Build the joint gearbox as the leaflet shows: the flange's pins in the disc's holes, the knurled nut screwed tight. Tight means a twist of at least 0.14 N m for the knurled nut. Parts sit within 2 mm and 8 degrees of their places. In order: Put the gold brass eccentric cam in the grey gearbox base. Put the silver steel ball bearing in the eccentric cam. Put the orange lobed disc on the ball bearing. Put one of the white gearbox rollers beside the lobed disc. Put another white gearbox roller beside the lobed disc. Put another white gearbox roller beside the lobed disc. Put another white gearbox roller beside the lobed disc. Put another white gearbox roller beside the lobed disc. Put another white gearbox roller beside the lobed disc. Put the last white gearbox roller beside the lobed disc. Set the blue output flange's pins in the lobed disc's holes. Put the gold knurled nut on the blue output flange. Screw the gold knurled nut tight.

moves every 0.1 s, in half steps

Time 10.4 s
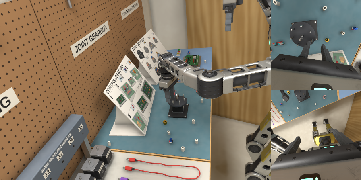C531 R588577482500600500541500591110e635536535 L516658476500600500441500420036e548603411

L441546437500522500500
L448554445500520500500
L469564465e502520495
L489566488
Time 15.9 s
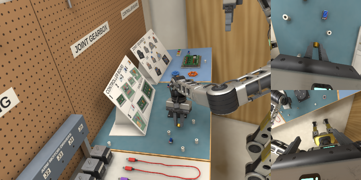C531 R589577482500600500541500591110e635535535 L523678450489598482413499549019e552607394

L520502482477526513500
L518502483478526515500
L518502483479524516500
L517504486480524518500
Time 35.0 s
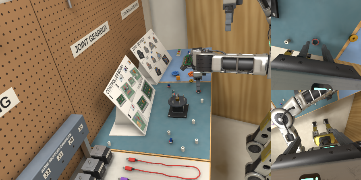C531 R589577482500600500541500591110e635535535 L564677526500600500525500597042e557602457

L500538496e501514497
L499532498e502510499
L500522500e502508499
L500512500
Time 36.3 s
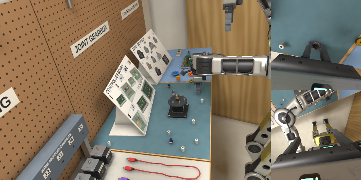C531 R589577482500600500541500591110e635536535 L564683526500600500525500597028e558606457

L495416496
L489402488
L478408478e488442470
L467416466
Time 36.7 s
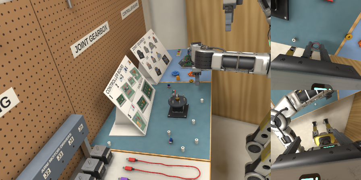C531 R589577482500600500541500591110e635536535 L561664523500600500525500597028e555595452

L457424457
L450436448
L444444442
L438460436
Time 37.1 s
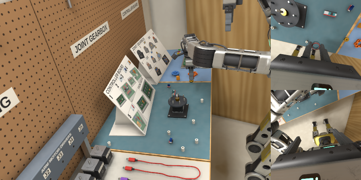C531 R589577482500600500541500591110e635535535 L551650512500600500525500597028e551588440

L435474434e488488438
L434494432e490494439
L434512432e491506440
L434526432e492516445
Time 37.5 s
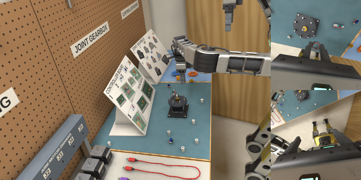C531 R589577482500600500541500591110e635536535 L537647497501600500525499597028e549587426

L439536438e494520453
L460550458
L483556482
L494538497
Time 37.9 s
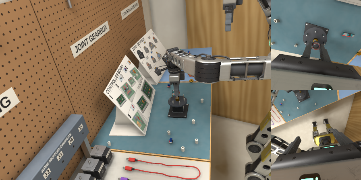C531 R588577482500600500541500591110e635535535 L528657488501600500525500597028e548593420

hold
L500500500
hold
L500500500
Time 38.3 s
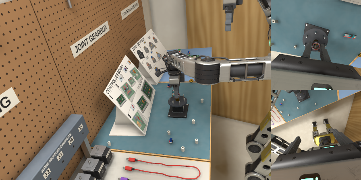C531 R589577482500600500541500591110e635535535 L527659488500600500525500597028e548593420

hold
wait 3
L500510500
L500520500
L500522500
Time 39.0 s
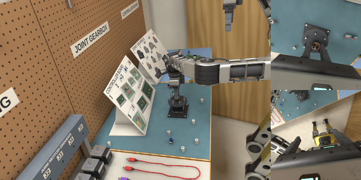C531 R589577482500600500541500591110e635535535 L527662488500600500525500597028e548595420

L500518500
L500520500
L500520500
L500512500
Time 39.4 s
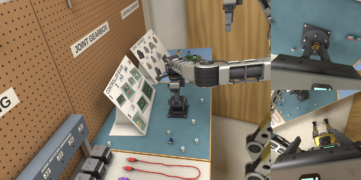C531 R589577482500600500541500591110e635535535 L527666488500600500525500597028e548597420

hold
hold
L500502500500500500514
hold
hold
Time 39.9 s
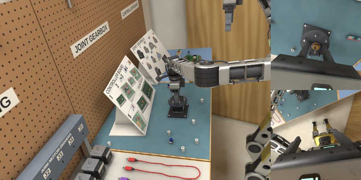C531 R589577482500600500541500591110e635535535 L527666488500600500525500597042e548597420

hold
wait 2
R494528533500504500470 L501458497
R487556567500510500500 L503420489e505454484
R486568581500512500500 L507416468
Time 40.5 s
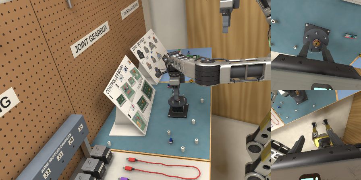C531 R587583489500600500544500590080e635537542 L527658487500600500525500597042e548592418

R485566580500512500500e510518561 L516432443
R483566576500512500500e510518559 L517444424
R486566577500512500500e508522555 L520458417
R485566580500512500500e509526552 L522480414
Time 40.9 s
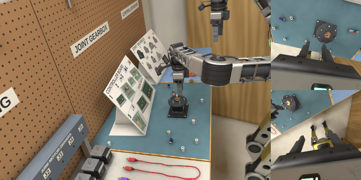C531 R584598506500600500552500586080e637542555 L531645472500600501525499597042e551586403

R485566580500512500500 L522500409
R486566577500512500500 L521518408
R486566577501512502500 L520532410
R485566580503512501500e508528539 L521542415
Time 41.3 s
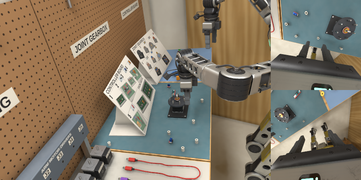C531 R581613523500600499559501580080e638549566 L536648452500600501525499597042e558590383

R485566580502512499500e505528534 L519544425
R484566578500512500500 L511528455
R484566578500512500500 L503510485
R485566580501510502500e501552543 L500500500
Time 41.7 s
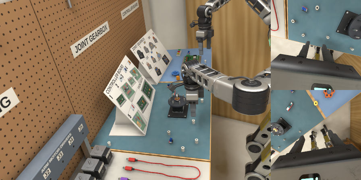C531 R577627540500600499567500575080e639556574 L539654442500600501525499597042e564593374

R485566580501510502500e502564547
R485566580500512500500e501564543
R485566580500512500500e503556533
R486566577503512501500e502558529
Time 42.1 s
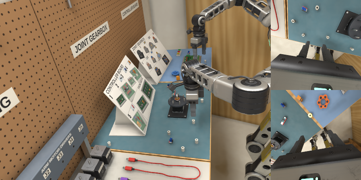C531 R574642558500600499573500569080e640570583 L539654442500600500525500597042e564593374

R486566577503512501500e499554523
R484566578500512500500
R484566578500512500500e496546514
R486570572501512502500e494554513
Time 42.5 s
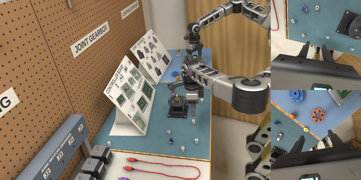C531 R571655572501600500578500563080e639581587 L539654442500600500525500597042e564593374

R487574562501510502500e492554509
R494576538e488540502
R497572515
R499544503
